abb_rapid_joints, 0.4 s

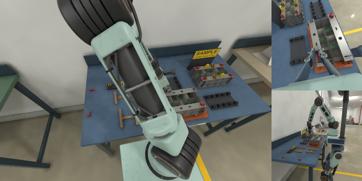R joints -42 36 -51 133 -19 22 106, 376 -172 147, 0 -57 -82, -100 1 0, 13. Torso joints 403. Base. Camera -8 121 730, 58 -12 -81, -20 -98 0
MoveAbsJ [-42.1,36.4,-50.6,132.7,-19.0,22.3,105.9], vmax, fine, tool0;
g_MoveTo 12.7;
Set_torso [402.6];
Set_base [0.0,0.0,0.0];

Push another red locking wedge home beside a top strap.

MoveAbsJ [-41.3,39.5,-49.5,132.7,-18.0,20.0,107.1], vmax, fine, tool0;
g_MoveTo 0.0;
